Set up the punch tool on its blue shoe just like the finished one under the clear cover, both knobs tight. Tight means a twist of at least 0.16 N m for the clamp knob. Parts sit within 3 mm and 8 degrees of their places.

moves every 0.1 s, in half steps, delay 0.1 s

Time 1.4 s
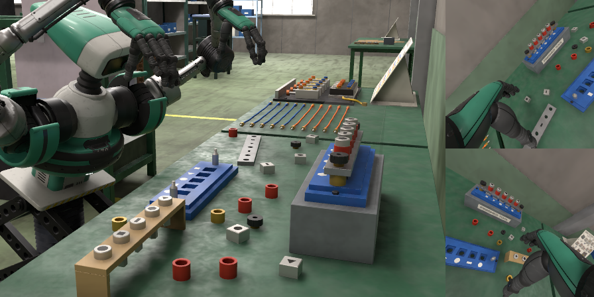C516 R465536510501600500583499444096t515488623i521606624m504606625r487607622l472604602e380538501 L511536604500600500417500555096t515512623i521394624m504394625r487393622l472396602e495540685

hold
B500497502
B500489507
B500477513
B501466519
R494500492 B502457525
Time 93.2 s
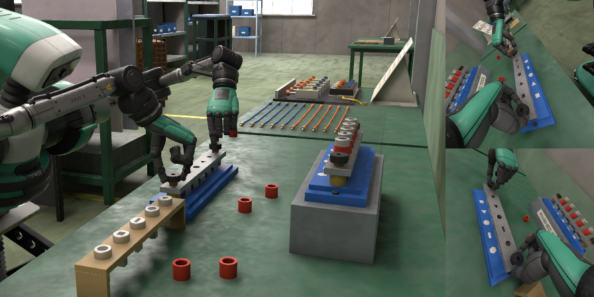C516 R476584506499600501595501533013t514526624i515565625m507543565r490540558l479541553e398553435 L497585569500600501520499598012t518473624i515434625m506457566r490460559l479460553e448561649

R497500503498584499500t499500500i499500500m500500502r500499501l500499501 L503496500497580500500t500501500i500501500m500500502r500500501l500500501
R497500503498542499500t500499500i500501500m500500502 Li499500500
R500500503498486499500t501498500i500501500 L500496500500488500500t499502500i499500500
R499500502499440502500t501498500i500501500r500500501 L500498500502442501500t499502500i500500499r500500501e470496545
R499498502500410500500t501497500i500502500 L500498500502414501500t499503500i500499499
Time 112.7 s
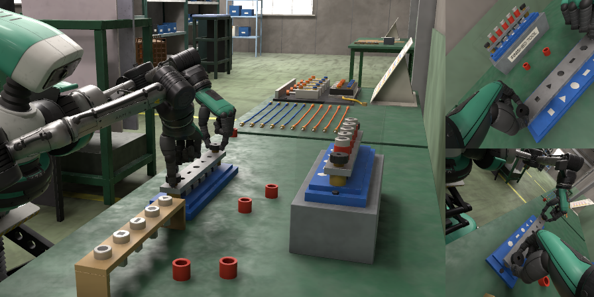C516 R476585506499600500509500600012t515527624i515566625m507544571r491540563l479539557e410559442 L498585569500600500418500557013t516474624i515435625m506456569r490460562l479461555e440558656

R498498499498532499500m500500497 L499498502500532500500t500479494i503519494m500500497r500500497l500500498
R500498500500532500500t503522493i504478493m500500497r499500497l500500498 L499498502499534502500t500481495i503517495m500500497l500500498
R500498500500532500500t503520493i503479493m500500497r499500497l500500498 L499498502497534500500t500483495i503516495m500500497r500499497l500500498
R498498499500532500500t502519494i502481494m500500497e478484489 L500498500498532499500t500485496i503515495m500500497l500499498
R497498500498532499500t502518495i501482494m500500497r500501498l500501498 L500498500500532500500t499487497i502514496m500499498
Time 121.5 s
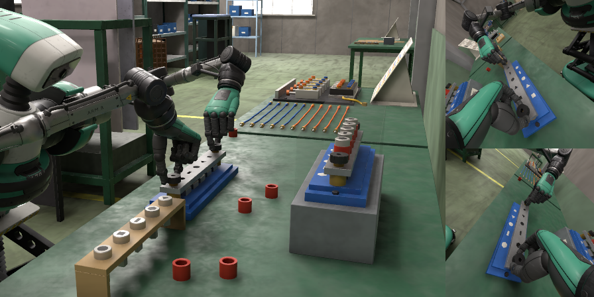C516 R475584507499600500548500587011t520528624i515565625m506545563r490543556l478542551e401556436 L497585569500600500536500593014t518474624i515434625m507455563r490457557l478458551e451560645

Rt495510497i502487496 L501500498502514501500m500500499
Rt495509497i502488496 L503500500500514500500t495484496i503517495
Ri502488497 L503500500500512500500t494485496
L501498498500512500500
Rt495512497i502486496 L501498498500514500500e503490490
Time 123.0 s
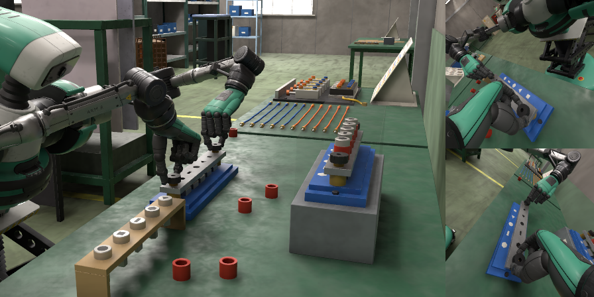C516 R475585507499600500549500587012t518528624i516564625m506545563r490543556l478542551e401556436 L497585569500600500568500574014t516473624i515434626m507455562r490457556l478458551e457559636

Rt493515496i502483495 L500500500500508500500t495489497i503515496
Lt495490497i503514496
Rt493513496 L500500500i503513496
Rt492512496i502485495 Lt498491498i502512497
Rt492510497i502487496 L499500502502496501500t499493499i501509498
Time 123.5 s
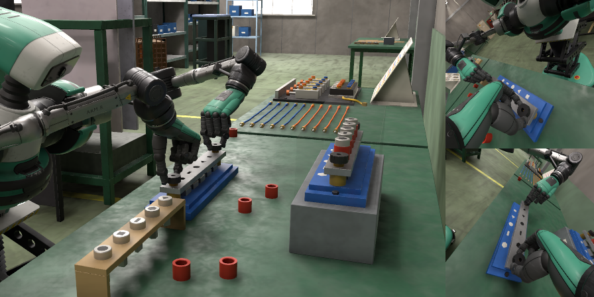C516 R475584507499600501549500587011t518528624i515565625m506545563r490543556l478542551e401556436 L497585569500600500572500570014t513474624i515435626m507455562r490457556l478458551e457559635

Rt492509497 L499500502502478501500t500498500i500503500
Rt493508497i502488497 L499500502500454500500t501500500i500499500
L499500502500428500500t501501500i500498500e466500560
Rt493509497 L500500500500410500500t502502500i500498500
Rt492511497i502487496 L500500500500404500500t501502500i500498500
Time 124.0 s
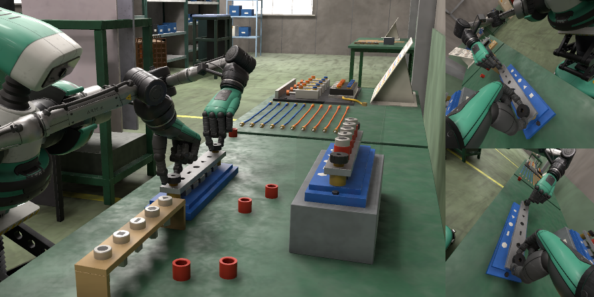C516 R475585507499600501549500587012t518527624i516564625m506545563r490543556l478542551e401556436 L497585569500600501539499592017t512475624i515432626m507455562r490457556l478458551e453559642

Rt492512496i502486495 L500498500500402500500t501505500i501494500m500500502r500501501l500501501e448500559
Rt492513496i502485495 L498500499500402500500t501504500i500495500m500501506r500500503l500500503
L500500497498402499500t501502500m500502507r500501504l500501504
Rt492514496i502484495 L500502497498402499500m500501507r500503505l501503504
L501500498500402500500t501500500i500500499m499500506r500502505l501502505e483486511
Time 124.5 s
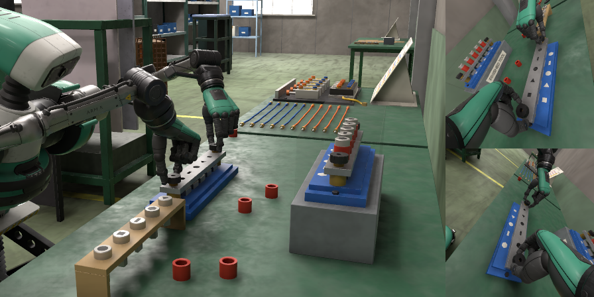C516 R475585507499600501549500587012t517528624i516564625m506545563r490543556l478542551e401556436 L497585569500600501452499588023t514480624i515427626m507457569r490458560l478459554e441560656

Ri503484495 L501500498500404500500r500501504
L500500497500404500500r500499503
L500500497501404498500m500500501r500500502l500500502e521462465
Rt492512496i502485495 L501500498503406500500
L501500498503418500500m500500501r500501501
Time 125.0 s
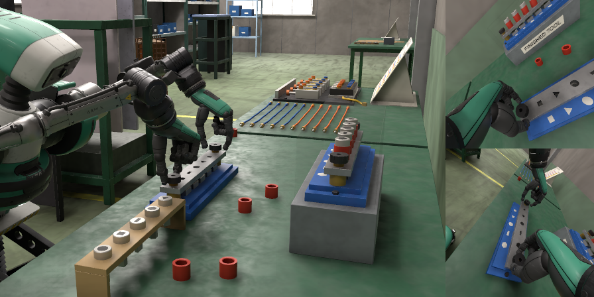C516 R475585507499600500549500587012t517528624i517564625m506545563r490543556l478542551e401556436 L497585569500600499402500518023t515479624i515427625m506457573r490459565l479461559e442554654

L501500498503438500500e522464455
L500500500503466500500
L500500500502488501500
hold
L501500498500500500500
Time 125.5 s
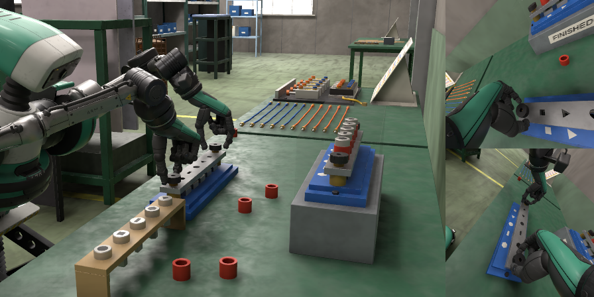C516 R475585507499600500549500587012t517528624i516564625m506545563r490543556l478542551e401556436 L497585569500600500402500480023t515479624i515426625m506457574r490460566l478461560e446547645

hold
L500500500500502500500t501497500i500502500
L500500500500518500500t501495500i500507500
Rt492513496i502484495 L501500498500534500500t500495500i500509500
L501500498500546500500t500496500i500504500
L500500497500554500500t500496500i500504500
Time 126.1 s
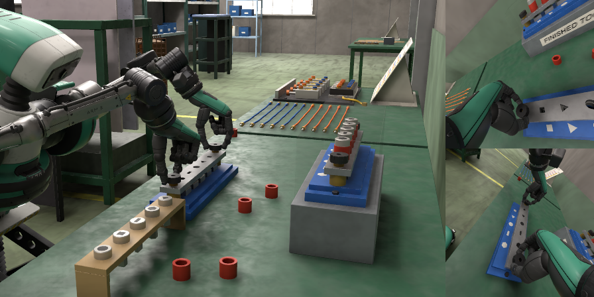C516 R475585507499600500549500587012t517528624i516564625m506545563r490543556l478542551e401556436 L497585569500600500400500497016t515475624i515432625m506457574r490460566l478461560e445549648

L498500499500556500500t500494499i501506499
L500500500500556500500t501484495i502517495m500500497r500500498l501500498e478518529
L500500500498556499500t502475491i504526490r500500497
L501498498497556500500t500478492i504524491m500500497l501500497
L501498498499556502500t498478493i504524492m500500497r500500497l501500497
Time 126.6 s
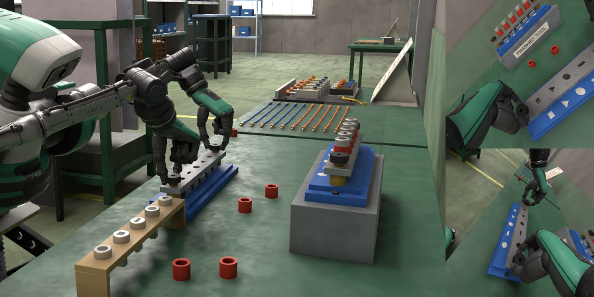C516 R475585507499600500549500587012t517528624i516564625m506545563r490543556l478542551e401556436 L497585569500600500412500547011t519472624i515434625m506457572r490460564l479461558e440555655

L501498498500556500500t496479493m500500497r500500497
L500498500498558499500t494480493i504522492m500500497r500500497l500500498
L500498500498556499500t492481494i504520493m500500497r500500497l500500498
L500498500500542500500t491484495i504519494m500500497l500500498
L504498501500526500500t490485496i503517495m500500497r500499497l500499498
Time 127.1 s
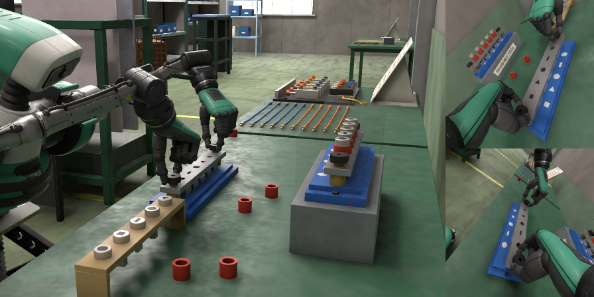C516 R475584507499600501549500587012t517528624i516565625m506545563r490543556l478542551e401556436 L497585568500600500445500584010t522471624i516435625m506457567r490460560l479461554e440559657

L506498502500520500500t490486496i502516495m500500497l500499498
Rt492512496i501485495 L507498504500520500500t490487496i501514496m500499498
L507498504500520500500t489488496i501512496m500499498r499499499l500499499e504496495
Rt492511496 L507498504500518500500t488489496i501511496m500499499l500499499e505494494
L507498504501518498500t489491497i501510497m500499499r500499499e505496494
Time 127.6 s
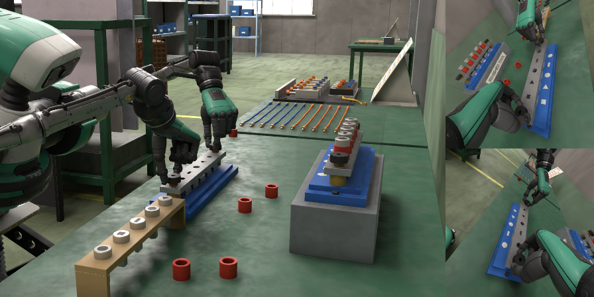C516 R475584507499600501549500587012t517528624i515565625m506545563r490543556l478542551e401556436 L496585568500600499462500593010t522471624i516437625m506456563r490459557l478459552e441560656

L507498504501518498500i501509497r500498499l500499499e505496494
L507498504500518500500t489492497
Rt492512496i503484495 L507498504500518500500
Rt492513496i503483495 L509500502501520498500
L509500502501522498500t489490497i502512497
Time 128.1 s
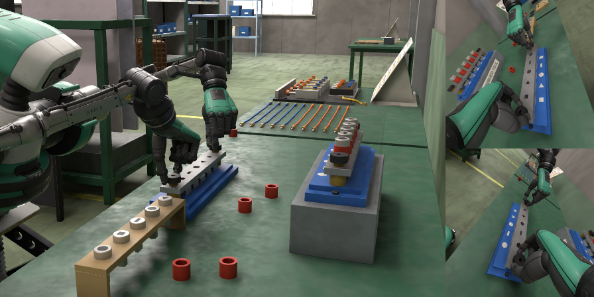C516 R475585507499600501549500587012t517528624i516565625m506545563r490543556l478542551e401557436 L496585568500600499478501598010t522471624i515436625m506455563r490457556l478458551e442559655

L509498502500534500500t488489496i502513496
L510498503500548500500t488488496i503513496
L510500503501554498500i502512496
Rt493512496i503484495 L512500502501556498500t487490497
L513498500501558498500t492492498i500510497e533490457
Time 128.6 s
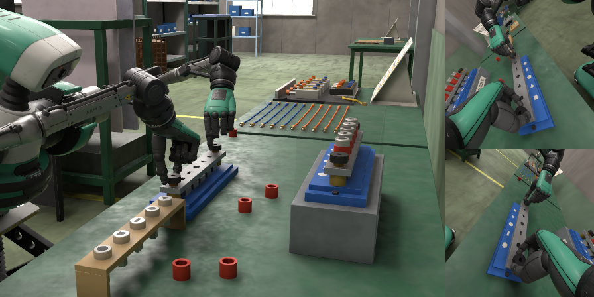C516 R475584507499600500549500587011t517528624i516565625m506545563r490543556l478542551e401557436 L496585569500600499517501599006t524468623i517438624m506455562r490457556l478458551e447560650

Rt493511497i502485496 L514498502501554498500t492492498
Ri501486496 L513498500501540498500
L511498499502528501500t488496499i501509498
L511498499502522501500t487499500i501507499
Rt494509497i502487496 L511498499501518498500t487502501i501505499
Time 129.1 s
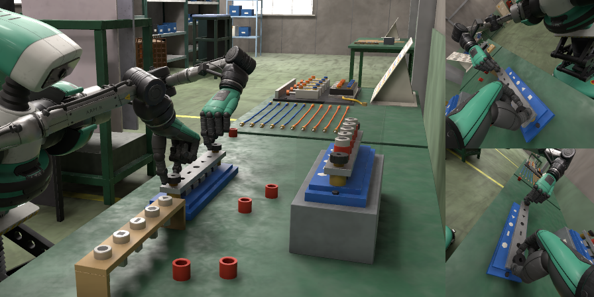C516 R475584507499600500549500587012t517528624i516564626m506545563r490543556l478542551e401556436 L496585569499600499553501585003t529464622i515437625m506455562r490457556l478458551e453559642

Rt494508497i501489496 L510500498501518498500t487503501i501504499m500500502r500500501l501501501
Rt494507498i501490497 L510500498503518500500t486504501i500503499m500501503r500501502l501501502
Rt494508498 L510500498503512500500t486505501i500503499m500501504r500501503l501501503
Rt494512497i502486496 Li500502499m500501504r500501504l500501503
Rt494513496i502485495 Lt486505501m500500504r500501504l500501503
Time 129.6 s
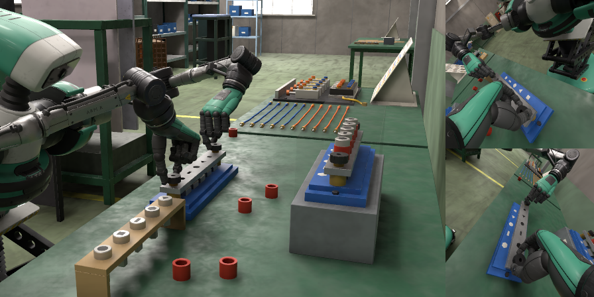C516 R475584507499600500549500587012t517528624i516564625m506545563r490543556l478542551e401557436 L496585569500600499563501577006t529466623i515435625m506456566r490458559l479459553e456559638

Lt490499500i500504499m500500504
Rt494512496i502486496 L501500498500500500500t497491498i501508499m500500502r500500501
Lt500490498m500499498r500499498l501499498
Lm500500497
Lm500500497r500500497
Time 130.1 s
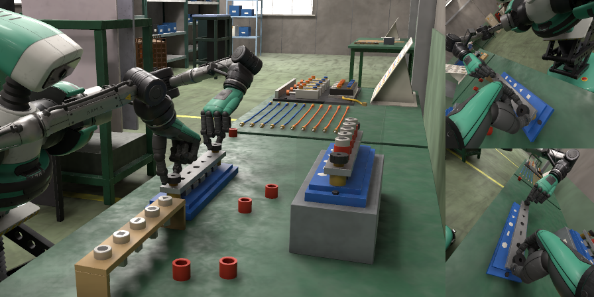C516 R475585507499600500549500587012t517528624i516564625m506545563r490543556l478542551e401556436 L497585569500600498564501577013t521472625i515433626m506456568r490458560l479460555e456559638

L501500498500500500500i501508498m500500497r500499497l500499498
hold
hold
hold
L501500498503496500500m500499499
L503502497504474501500t499496499i500504499
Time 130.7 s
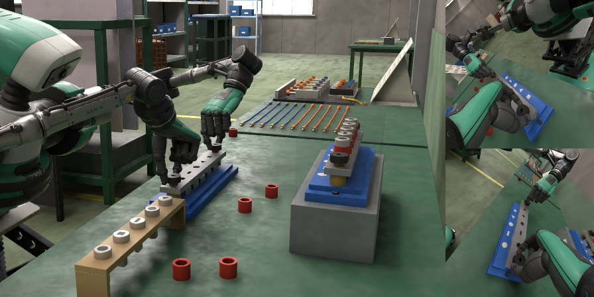C516 R475585507499600500549500587012t517528624i516564625m506545563r490543556l478542551e401556436 L497585569500600498563501577013t521472625i515434626m507456564r490457557l478458552e456559638

Rt492511497 L503502497504446501500t500501500i500499500m500500501
L501502498503420500500m500501501
L501502498500402500500t501501500i500498500e449504570
L498502499500394500500t501501500i500498500
Rt493511496i501488496 L498500499500392500500t501503500i500497500
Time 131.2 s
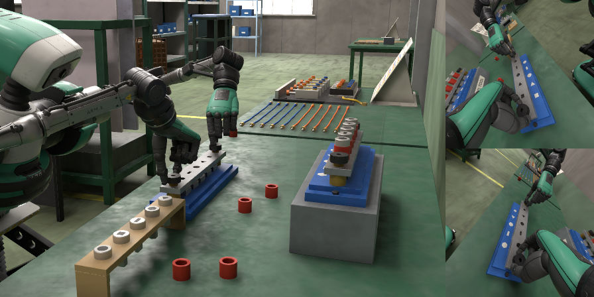C516 R475584507499600500549500587012t517528624i516564625m506545563r490543556l478542551e401556436 L497585569500600501504499600016t520475625i515431626m507456565r490457557l478458552e448560649

Rt493510497 L498502499500392500500t498506500i500495500m500500504r500502503l500502502e458496538
L501500498500392500500t496504500m500500506r500501504l500501503
Rt493511497 L501500498501392498500i500498500m500500506r500500504l500500504
Rt493512496i502486496 L501500498501392498500t497501500m500500505r500500504l500500503e502468488
Rt493513496 L501500498501392498500m500500504l500500503
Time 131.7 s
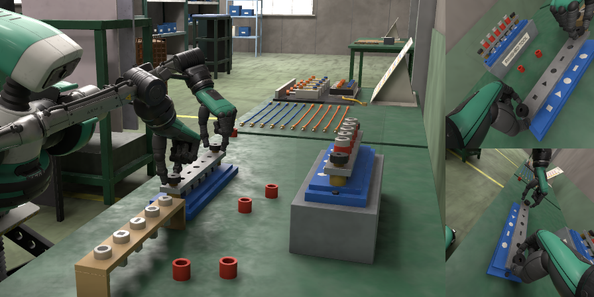C516 R475585507499600500549500587012t517528624i516564625m506545563r490543556l478542551e401556436 L497585569499600500418499557023t517479625i515426626m507456571r490458561l478459555e440558657

L501500498503396500500t498500500
Rt493512496 L501502498503410500500r500500502
L503500500503430500500l500500501e524462452
L502500501503460500500
Lr500501501l500501501
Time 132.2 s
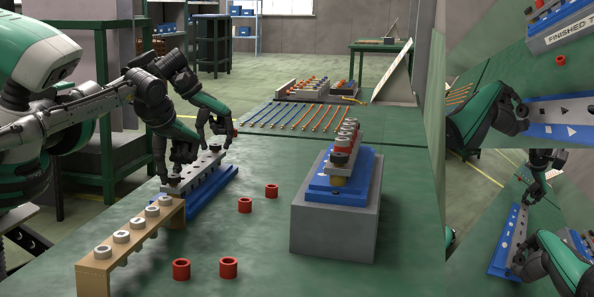C516 R475585507499600500549500587012t517528624i516564625m506545563r490543556l478542551e401557436 L497585569500600499402500482023t515479625i515426626m507456574r490459565l478460558e446548647

Ll501501501
Ll501501501
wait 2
L501502498
L501502496
hold
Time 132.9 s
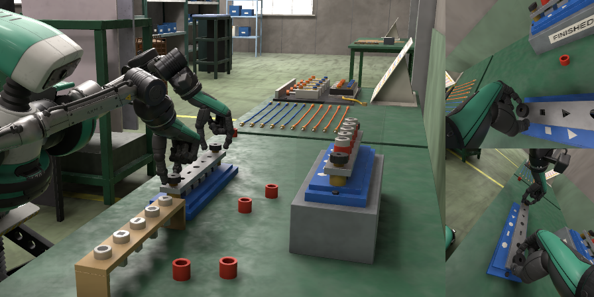C516 R475585507499600500549500587012t517528624i516564625m506545563r490543556l478542551e401557436 L497585569500600500402500480023t515479625i515426626m507456574r490460566l479461560e446547645

L501500498
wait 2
L501500498500518500500t500494500i500507500
L501500498500536500500
L502500501500546500500t500494499i500508499
L500500500500552500500t500498499i500504499
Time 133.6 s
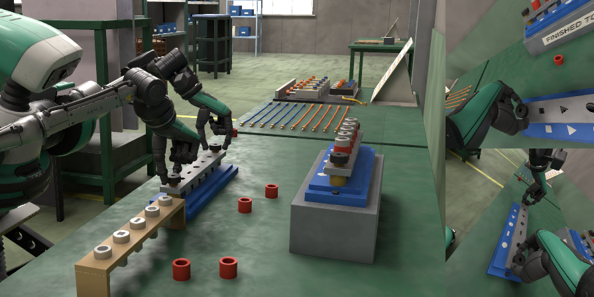C516 R475585507499600501549500587012t517528624i516564625m506545563r490543556l478542551e401557436 L497585569500600500400500492017t515475625i515431626m507456574r490460566l479461560e445549648

L500500500500556500500t500492498i501510498m500500499r500500499l500500499
L500500500499556502500t501485496i503516495m500500497r500500497l500500497e480524530
L500500500497556500500t501478493i504523492
L501498498498556499500t500479494m500500497r500500497
L500498497500558500500t498481494i504521493m500500497r500500497l501499498
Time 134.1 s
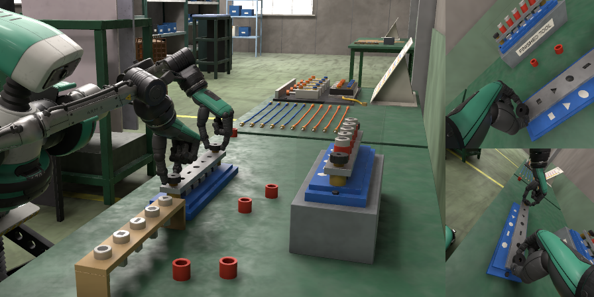C516 R475585507499600500549500587012t517528624i517564625m506545563r490543556l478542551e401557436 L497585569500600500409500541012t518472624i515434625m507456571r490460563l479461557e441556655

L498498496500556500500t495481494m500500497l501499498
L501498498498542499500t493483495m500500497r500500497l501499498e495506506
L502498501497526500500i503519494m500500497r499500497l500500498
L503498503500520500500t492484495i502517494m500500497l500500498
L503498503500518500500t492485496i502516495m500500497r500499497l500500498
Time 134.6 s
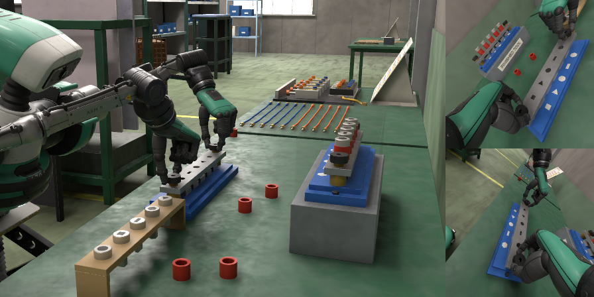C516 R475584507499600501549500587012t517528624i516564625m506545563r490543556l478542551e401557436 L497585568500600500433501575011t521471624i516435625m507456567r490460559l479460554e439559657

L503498503500518500500t491487496m500500497r500499498l500499498
L505498504500522500500t490488496i502515496m500499498
L506498502502534501500t489489496i502514496r500499499l500499499
L506498502502546501500t489490496i502513496
L507498504500540500500t489491497i502512497r500498499
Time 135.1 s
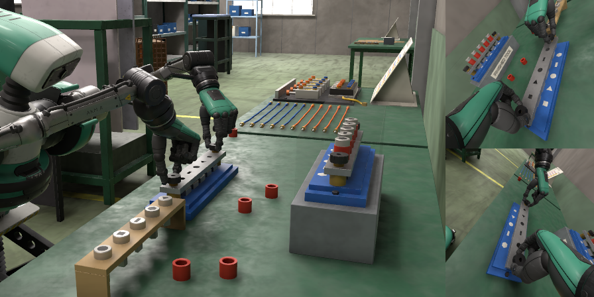C516 R475584507499600501549500587012t517528624i516564625m506545563r490543556l478542551e401557436 L496585568500600500451500587010t521471624i515436625m507455563r490459557l478459552e440560657

L509498505498528499500t490492497i502510497
L509500505500520500500
L507500504501518498500e508494491
L507500504501518498500e508494491
L507498504500522500500t489490497i502512496e509494489
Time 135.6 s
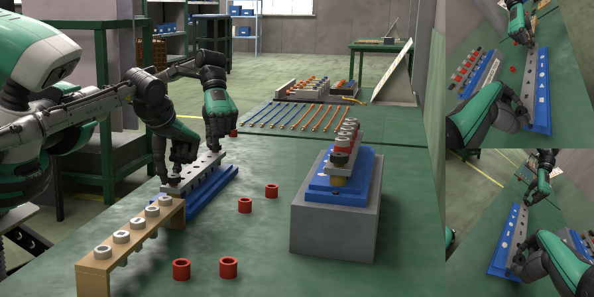C516 R475584507499600501549500587011t517528624i516564625m506545563r490543556l478542551e401556436 L496585568500600499476501597010t522471624i515436625m507455563r490457556l478458551e443560655

L509500502502534501500t488489497
L510500503501548498500i502513496
L510498503501554498500
L512498502500556500500
L512500502500558500500
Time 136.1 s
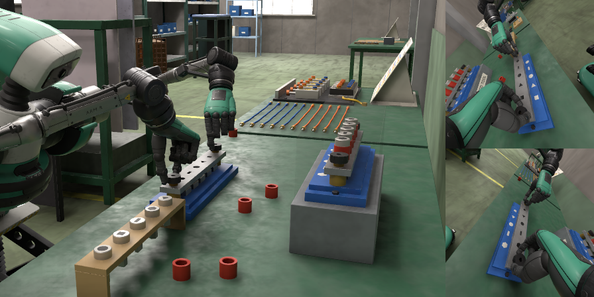C516 R475584507499600501549500587011t517528624i516564625m506545563r490543556l478542551e401557436 L496585569500600500511500599007t524468623i516437625m507455563r490457556l478458551e447560650

L514500502501558498500t492493498i501510498e534492453
L516498500501556498500t491496499i501508498e531486450
L514500499501552498500t490498499i501507498
L511500499500534500500t487501500i501506498
Lt486503501i500504499m500500502r499501502l500500501
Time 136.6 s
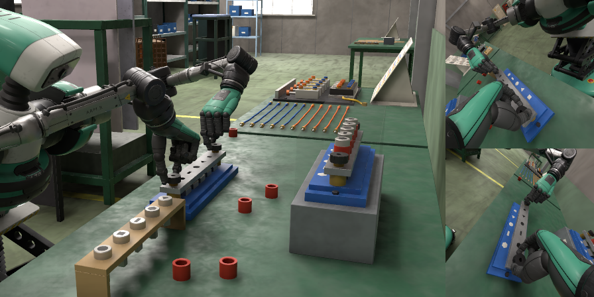C516 R475584507499600500549500587011t517528624i516564625m506545563r490543556l478542551e401556436 L496585569500600499559501581003t529464622i516437625m507455563r490457556l478458551e455559640

L510500498503502500500t486504501m500501503r500501503l501501502
Li500504499m499501504r500501503l501501503
L504502498500500500500t486504501r500501503
Lm500500503l500501502
Lr500500502
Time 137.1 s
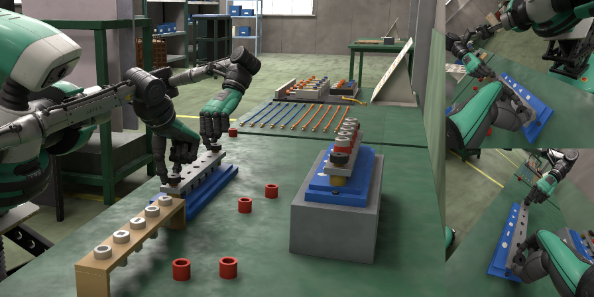C516 R475584507499600500549500587011t517528624i516564625m506545563r490543556l478542551e401556436 L496585569500600499563501578004t529466622i515436625m506456567r490458559l479459554e455559639

Lm500500502
L508502496502498501500t491503501r500500501
L508502496503480500500t491505502i500501500m500500502r500501501l501500501
L511500496504454498500t490510502i500496500m500500502r500501503l500500502
L511500496503426500500t490513502i500492500m500500502r500501504l500501504
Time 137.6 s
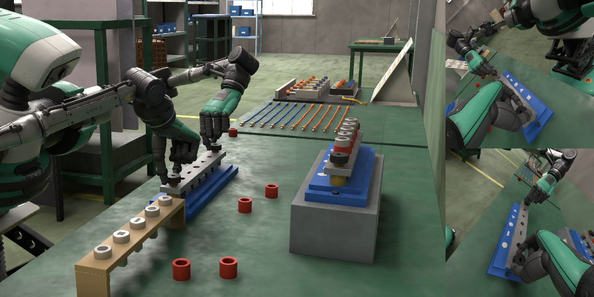C516 R475584507499600501549500587011t517528624i516564625m506545563r490543556l478542551e401556436 L496585569500600499555501584007t528468623i515436625m507457569r490459562l479460556e455559640

L508502496502404501500t492510501i500492500m500500502r500500504e455500564
L501502498502394501500t492506499m500500502l500500502e445498563
L497500500502392501500t495502499m500500502
L498502499502392501500t497500500m500500503
L501500498500392500500t500499500
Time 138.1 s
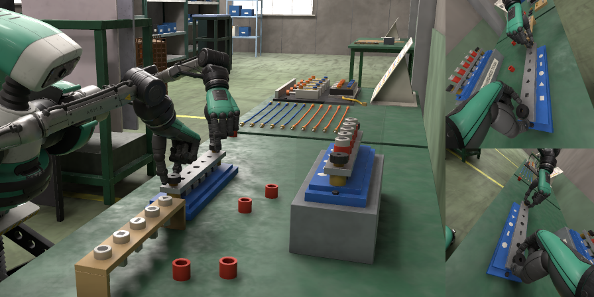C516 R475585507499600501549500587012t517528624i517564625m506545563r490543556l478542551e401556436 L497585569499600501468499595024t514480624i515427625m507457573r490459566l478461559e443560654

L501500498501392498500l501500500e484478507
L500500497501394498500
L501502498503394500500
L502502501503392500500
L503500500503406500500e530454449
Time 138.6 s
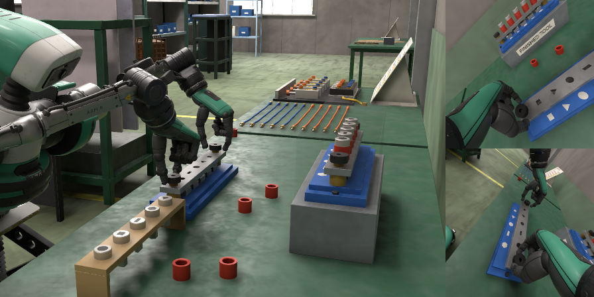C516 R475585507499600501549500587012t517528624i517564625m506545563r490543556l478542551e401556436 L497585569499600499403499526023t515479624i515427625m507457575r490459566l479461559e441555654

L501500498503426500500
L500500500503454500500
hold
L502500501503496500500
hold
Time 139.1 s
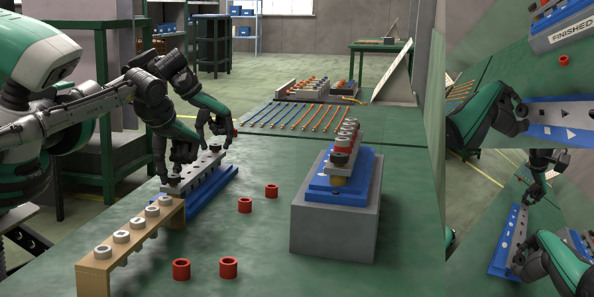C516 R475585507499600501549500587012t517528624i517564625m506545563r490543556l478542551e401556436 L497585569500600499402500480023t515479624i515427625m507457575r490459566l479461559e446547645

L501500498502502501500t500499500i500502500
L501500498500516500500t500496500i500505500
L501500498500532500500
L500500500500544500500t500496500i500505500
L500500500500552500500t500496500i500505500e479522535
